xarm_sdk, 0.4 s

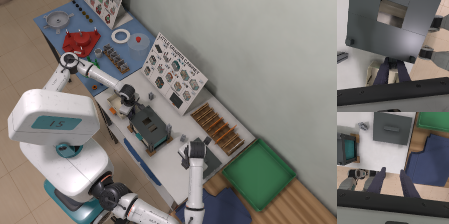R 357 -380 244, 0 0 -100, -18 -98 0, 44. L 432 64 70, 0 -1 -100, -97 -25 0, 21. Base. Camera 30 -464 1402, 37 26 -89, 65 -76 5
right.set_servo_cartesian([357.0, -380.0, 243.5, -180.0, 0.2, -10.6])
right.set_gripper_position(293)
left.set_servo_cartesian([432.0, 64.2, 69.6, -179.8, -0.5, -75.8])
left.set_gripper_position(140)
base.move(0.0, 0.0, 0.0)

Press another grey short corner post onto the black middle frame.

right.set_servo_cartesian([356.8, -379.9, 243.7, -180.1, 0.1, -10.7])
left.set_servo_cartesian([391.5, 83.5, 149.3, -179.8, -0.3, -84.7])
left.set_gripper_position(1)
